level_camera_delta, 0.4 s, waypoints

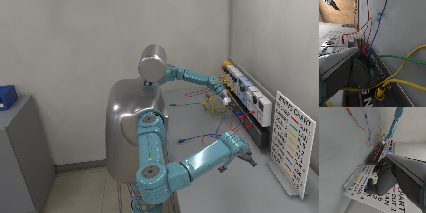R 293 693 901, 67 74 6, -9 0 100, 15, tips 17 26 106, 17 68 108, 6 43 74. L 394 851 1616, 65 76 3, -5 1 100, 5, tips 18 -32 107, 18 -60 108, 6 -45 63. Base. Camera 921, -4 44 90, 100 9 0

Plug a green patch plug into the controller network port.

R500500500500500500501t500500500i500500500m500500499 L507499501500500500495t501483491i503516490m500500500 B500500500
